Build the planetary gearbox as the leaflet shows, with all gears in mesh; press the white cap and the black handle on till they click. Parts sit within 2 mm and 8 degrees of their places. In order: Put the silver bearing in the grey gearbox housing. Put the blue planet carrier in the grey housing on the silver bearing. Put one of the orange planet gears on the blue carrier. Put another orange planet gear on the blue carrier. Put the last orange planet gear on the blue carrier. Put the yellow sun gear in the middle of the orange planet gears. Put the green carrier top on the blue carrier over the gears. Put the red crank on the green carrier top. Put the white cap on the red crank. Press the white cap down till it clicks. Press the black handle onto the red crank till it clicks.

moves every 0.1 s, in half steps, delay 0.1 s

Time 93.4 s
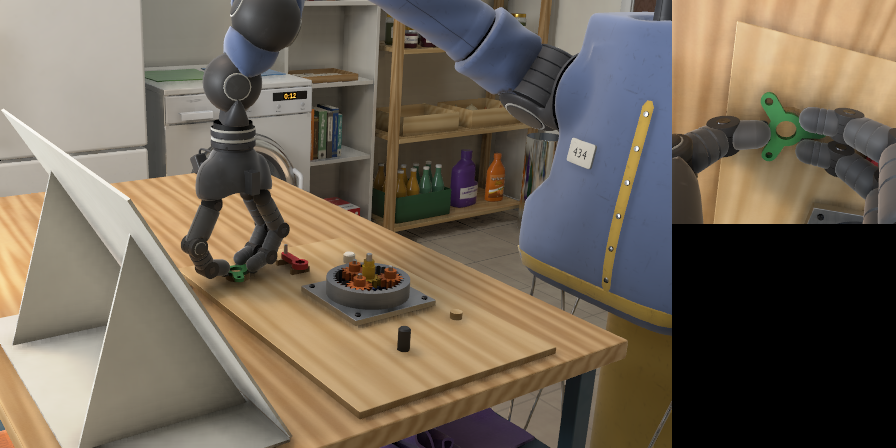C518 R465606522500600500573500568021t500477659i515521661m485521661e481480624

Rt500498498i500499498m500498498
Rt500500497i500497498m500497498
Rt500505498i500494499m500494499
Rm500495499
hold
Rm500495498
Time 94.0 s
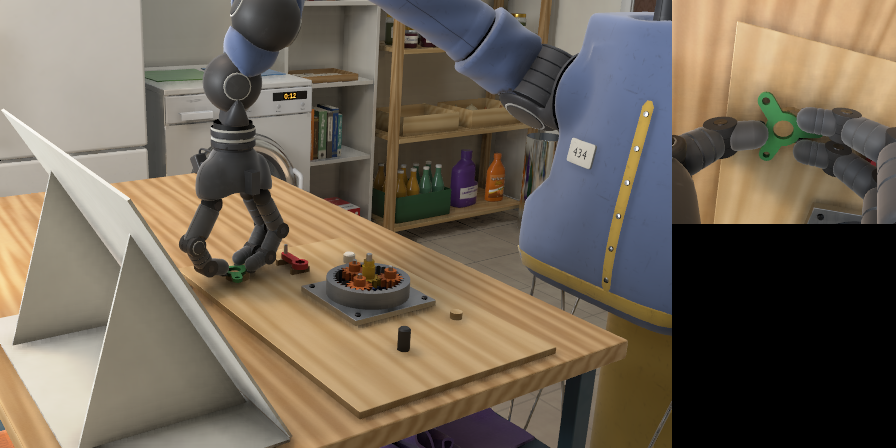C518 R465606522500600500573500568021t500475658i515519660m485519660e481480624

Rt500506498
hold
R502492499
R502482499
R506466498500502500500
R508450497501506502500
R518434494501514502500e520470500
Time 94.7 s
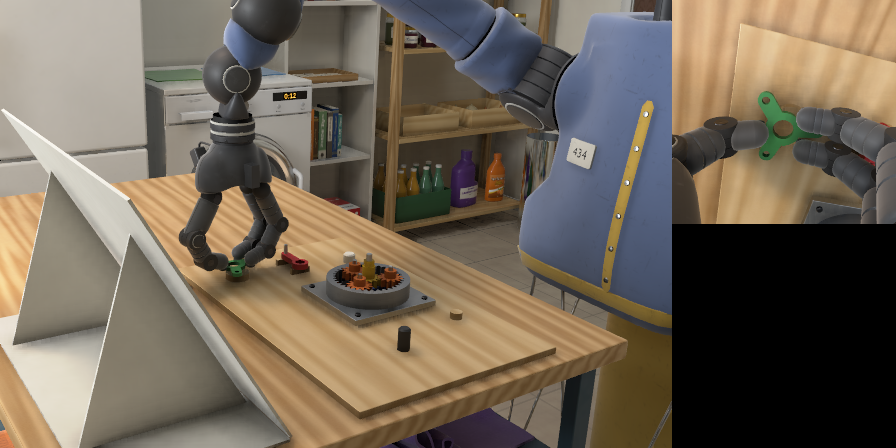C518 R465603522500600500574500567021t500475659i515519660m485519660e482479624

R532418489500520500500e526462501
R556418482500528500500e525466497
R577430474500534500500e521474488
R593456465502536499500e515486477
R602474461502538499500e510494466
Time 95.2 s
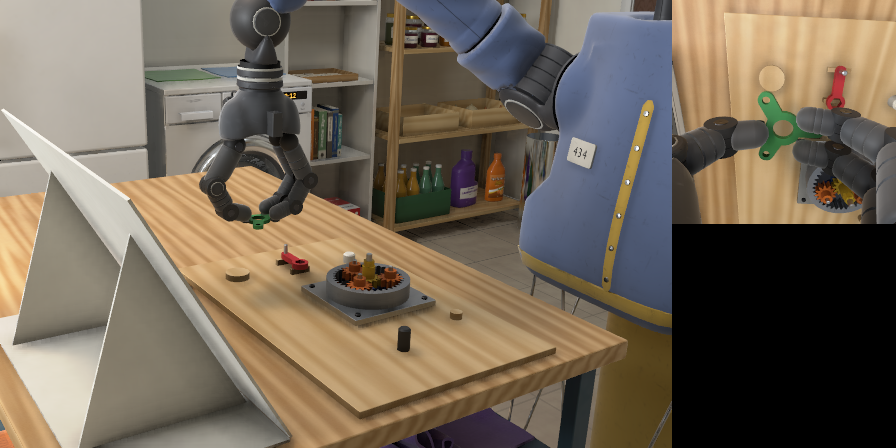C518 R476585518499600500586501551021t500475659i515519660m485519660e488469625

R607490460502538499500e505502459
R605496461502536499500e502504459
R597502467499530498500e501508460
R583508472499524498500e498510467
R560522484500518497500
